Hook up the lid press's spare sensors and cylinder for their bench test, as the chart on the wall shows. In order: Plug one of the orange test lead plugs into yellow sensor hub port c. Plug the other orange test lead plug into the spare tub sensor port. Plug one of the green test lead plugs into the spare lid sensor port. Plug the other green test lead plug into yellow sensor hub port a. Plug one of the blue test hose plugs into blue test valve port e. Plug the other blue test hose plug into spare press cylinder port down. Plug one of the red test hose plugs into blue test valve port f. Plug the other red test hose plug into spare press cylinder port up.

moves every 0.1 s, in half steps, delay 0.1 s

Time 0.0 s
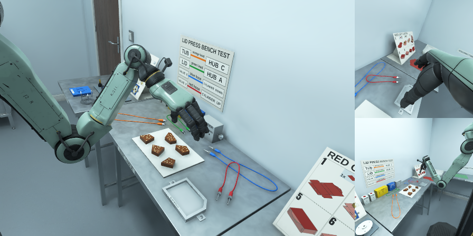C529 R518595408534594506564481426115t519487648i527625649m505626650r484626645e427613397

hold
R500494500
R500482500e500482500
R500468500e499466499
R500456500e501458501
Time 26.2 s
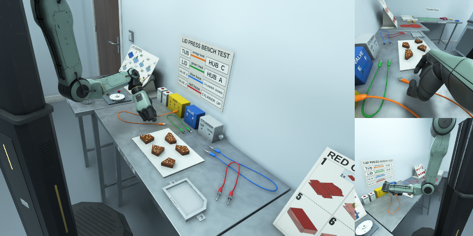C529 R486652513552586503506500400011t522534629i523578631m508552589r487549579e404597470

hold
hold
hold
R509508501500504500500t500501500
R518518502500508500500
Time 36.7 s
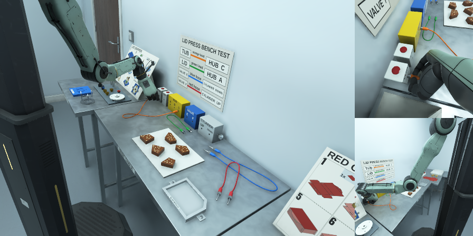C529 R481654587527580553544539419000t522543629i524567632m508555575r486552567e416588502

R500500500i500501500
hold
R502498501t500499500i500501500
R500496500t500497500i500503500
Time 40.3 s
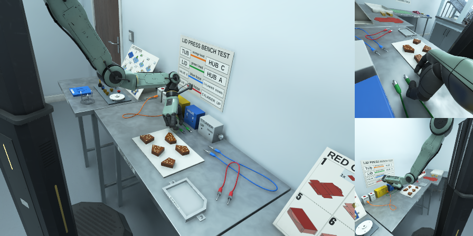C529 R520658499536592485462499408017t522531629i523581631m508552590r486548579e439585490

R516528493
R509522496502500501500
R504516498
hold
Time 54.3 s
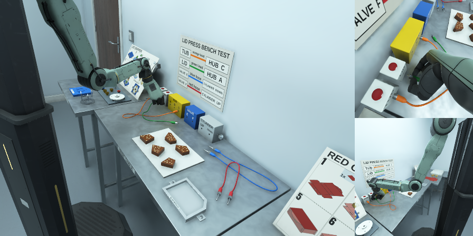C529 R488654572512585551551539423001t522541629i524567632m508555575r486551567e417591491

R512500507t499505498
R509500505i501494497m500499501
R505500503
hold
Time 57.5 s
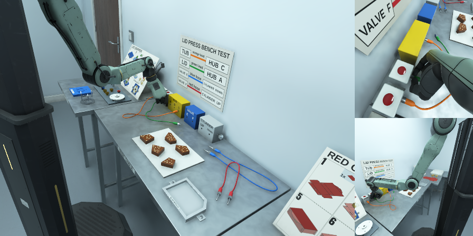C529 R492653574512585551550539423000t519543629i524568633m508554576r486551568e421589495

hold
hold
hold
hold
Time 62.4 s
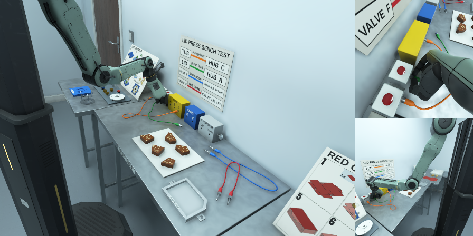C529 R492653574512585551550539423001t520541629i524569633m508554576r486552567e420590495

R496490495t501494500i499509499m500499504r500498504
R493484489t502492500i499510498m500498508r500497507
R492474479499502497500i499507498m500498509r500497508
R493468470500508496500t501498500i500502499m500499508r500498508
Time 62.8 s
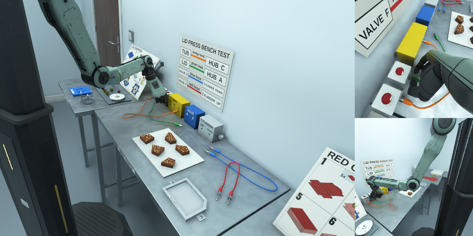C529 R491649572513585550550538422013t521534629i523579631m508552583r486549574e418591492

R500472462499516490500t501501500m499500506
R508480453495526485500r500500503
R512488449493530484500r500500502
R517492449493532484500
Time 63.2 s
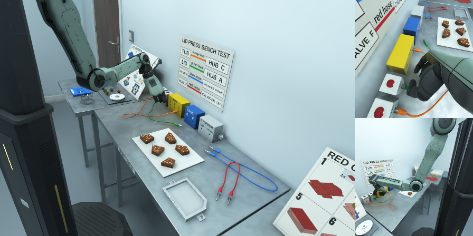C529 R493644561529584545539532414012t522534629i523579631m507552589r486548579e415593488

R519498446489532487500
R518500443488532488500
R519500442487532490500
R521500438485532493500
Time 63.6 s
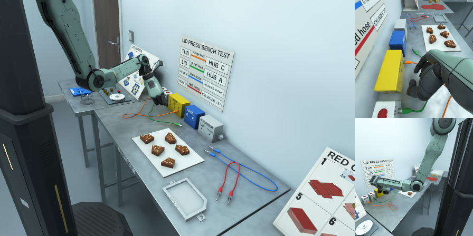C529 R497644550545584531522524405012t522534629i523579631m507552589r486548580e415593488

R521500438484534495500
R521502438484534495500
R522504436485532498500
R524508435485532502500
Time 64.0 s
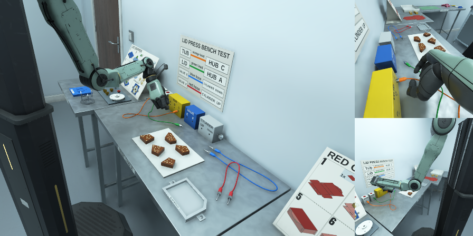C529 R503644533553584507495511401012t522534629i523579631m507552589r486548580e420591490

R524518435486530503500
R522528441488526504500
R518532452491520504500
R512526465493514503500
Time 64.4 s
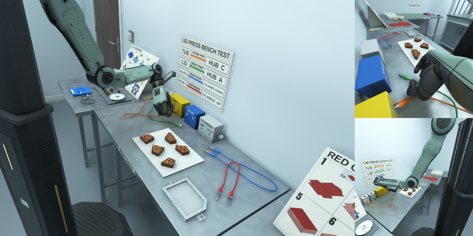C529 R508650519551586489476502403012t522534629i523579631m507552589r486548580e427589493

R505514480
hold
hold
hold
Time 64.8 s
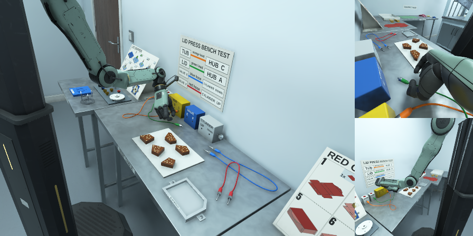C529 R508652516550586486473500404012t522534629i523579631m507552589r486548580e428588493

hold
R511510497
R520520494500502500500
R527526493500504500500
R530530493
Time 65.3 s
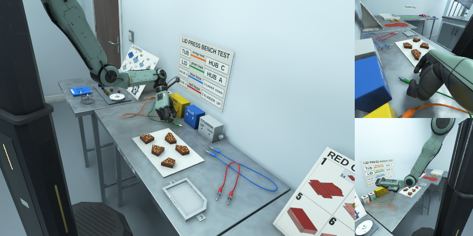C529 R511654516549586486472500404012t522534629i523579631m507552589r486548580e430587494

R526532492500502500500
R518530494
R508522498
R503516499
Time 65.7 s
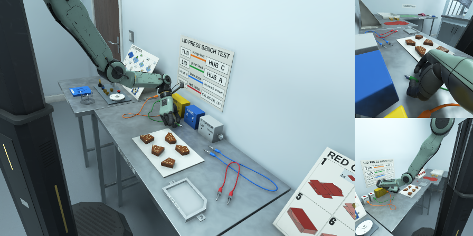C529 R516661514549586484470500405012t522534629i523579631m507552589r486548580e436583498

hold
hold
hold
Rt499499500
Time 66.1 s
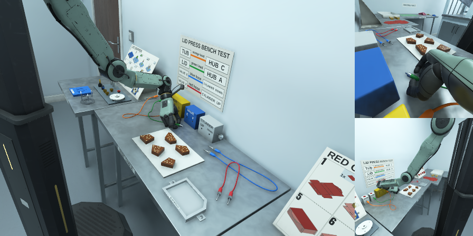C529 R517663514549586485470500404011t523535629i524578631m507552589r486548580e437583498

Rt499502500i500496500
Rt499504500i500495500
Ri500495500
Ri500495500
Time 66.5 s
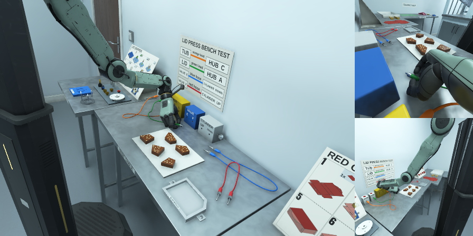C529 R517663514549586485470500404007t523537628i524575630m507552589r486548580e437583498

Ri500495500
Rt499502500i500495500
Rt499502500i500495500
Rt499498500i500498500
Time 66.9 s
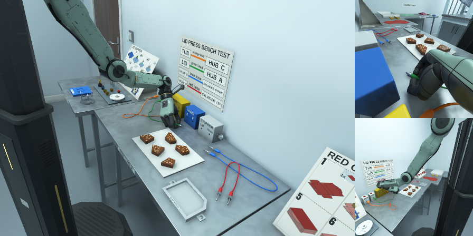C529 R517663514549586485470500404003t523539628i524570631m507552589r486548580e437583498

Rt500502499i501497498r500500499
Rt500506498i501494497m501500497r500500496
R500504500t500509497i501492496m501500496
Rm500500496r500500496
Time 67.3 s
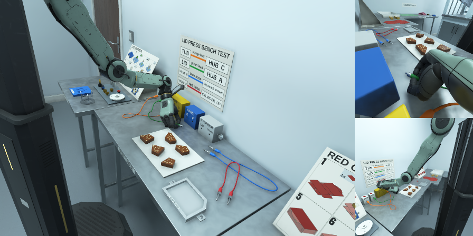C529 R517663514549586485470500404002t523539628i525568630m508552588r486548578e437583498

R498498499t500508497m500500496r500500497
R498490499i501493497m500500496r500500497
R499476502t501507498m500500496r500501497
R496462507501496498500t501504499i501496499m500500496r500501497
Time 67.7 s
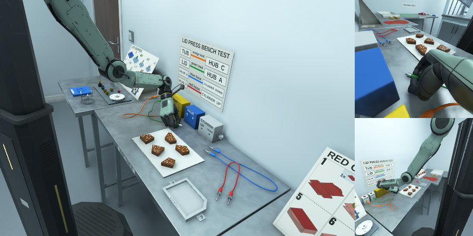C529 R517662514549586485470500404000t522541628i525567630m508552583r486548574e437583498

R485452517501488498500m500500496r500501497
R476446528502482497500r500501497
R471448536503478495500t501506498i501494497m500501498r500501497
R468460541505472496500m500501498r500501498
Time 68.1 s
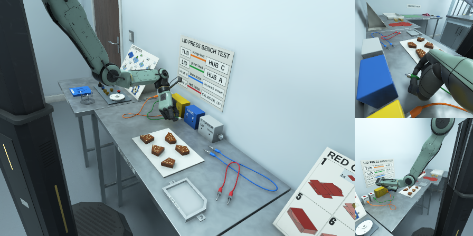C529 R513650519552585492480502402000t522540628i525567631m508552578r486550569e427589492

R467472543507468497500t501507497i501493496m500501498r500502498
R468486541507468497500t501508497i501492496m500501499
R471496541507466497500
R472500539507466500500t502509497i502491496
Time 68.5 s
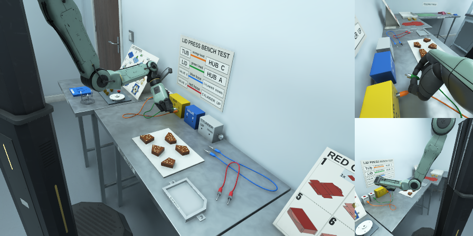C529 R506645529553584508504507400000t521541628i525567630m508554576r486552567e417593486

R470500538508466502500
R469502540508466502500t502508497i501493496
R468506544507468504500t502509496i501492495
R466516547506468506500t502508497i501493496
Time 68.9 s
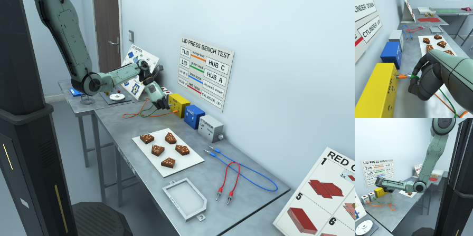C529 R499645539548584526530513405000t521541628i525567631m508554576r486552567e411595480

R464526551505470508500t502507497
R474532547502478508500t502506497i501494497
R489532540501486505500t502507497
R502526527t502508497i501493496
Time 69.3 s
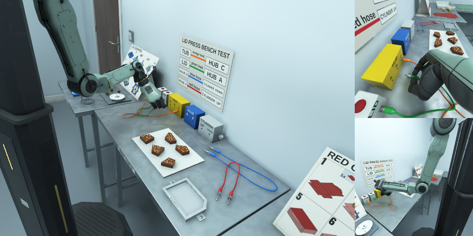C529 R492651550537586536546517413000t522541628i525567631m508554576r486552567e410595481

R509516512t502509496i501492495
hold
R503500499t501508497i501493496
Rt501505498i501496498
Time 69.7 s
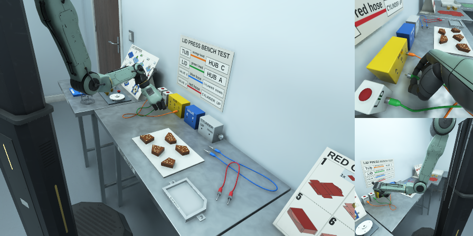C529 R493654553536586537548517414000t522541628i525567631m508554576r486552567e411595483

hold
Rt502504498m500500501r500499501
hold
hold
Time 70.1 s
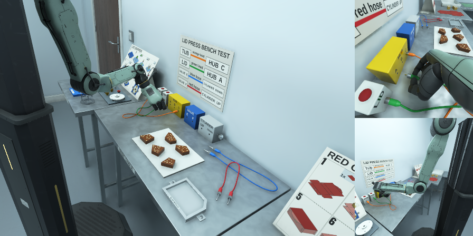C529 R493654553536586537548517414001t522541628i525567631m508554576r486552567e411595483

R505498503499496502500
R511498509498494503500
R516500512
R517500510499500502500
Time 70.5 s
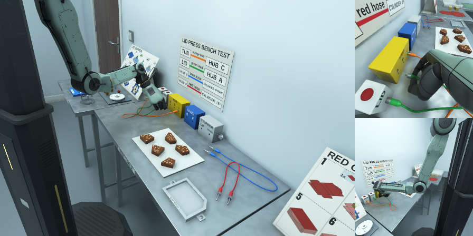C529 R495654554534586537549517415001t522541628i525567631m508554577r486551568e413594484

R515498509
R514498508
R512500507
R510498506
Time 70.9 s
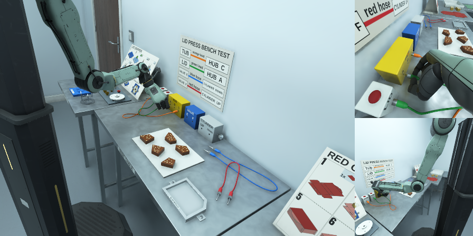C529 R498654556533587537549517415001t522541628i525567631m508554577r486551568e415593487

R505500503
hold
Rt501506498i501495497
Ri501494497
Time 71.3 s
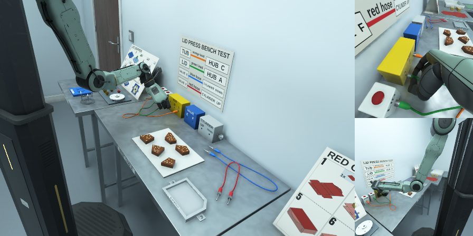C529 R499654557533587537549517415000t522541628i525567631m508554577r486551568e416593488

Rt501507497i501493496m500500499
Rt501508497i501492496
Rt501512495i502489494m500499500
R503500502t503520490i504482488m500499502r500500501
R505498503t504526484i506475482m500500501
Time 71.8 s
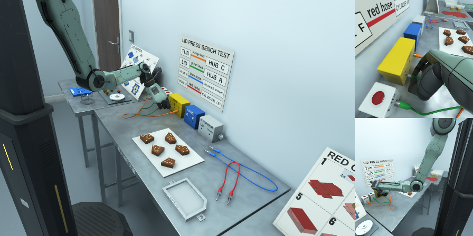C529 R499654557533587537549517415000t522541628i525567631m508554576r486551568e416593488

R509498505
R512496507t504527484i506474481m500501499r500500499
R514494511t505527484
R516494512
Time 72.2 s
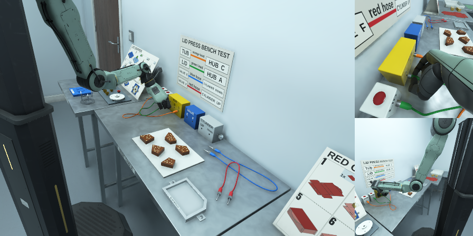C529 R500654557533587537549517415000t521542628i524567632m508554577r486551569e416592489

R515494514
R515496514
R514498508
hold
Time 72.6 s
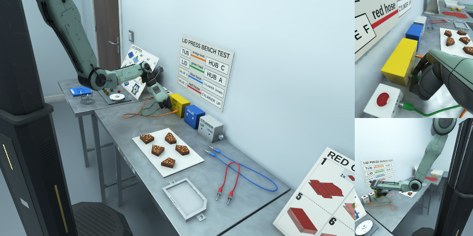C529 R501654558533587536549517414000t520543628i524568632m508554576r486551568e417592490

R510494506
hold
R508494510
R507494511
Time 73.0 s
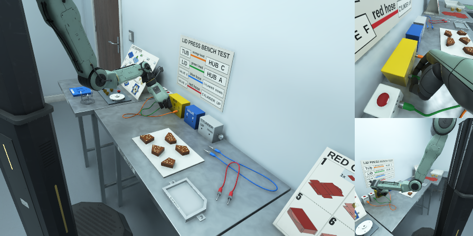C529 R501654558533587536549517415000t520543628i524568632m508554576r486551568e417592490

R507496511
R510498511
R511500509
hold
